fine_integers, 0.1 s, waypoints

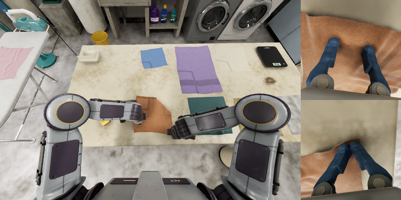R 251 -136 834, 1 1 -100, -100 1 -1, 0. L 334 71 836, 0 0 -100, 100 0 0, 36. Base. Head 0 69. Camera 216 0 1480, 36 0 -93, 0 -100 0
25146,-13613,83377,-22080,22238,-7,0,33425,7063,83615,-22185,-22234,-4,3628,0,0,0,16,12000

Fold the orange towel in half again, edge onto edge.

24679,-14876,83183,-22107,22255,-26,38,33379,7058,83223,-22197,-22242,-32,3638,-4,-3,0,185,12000
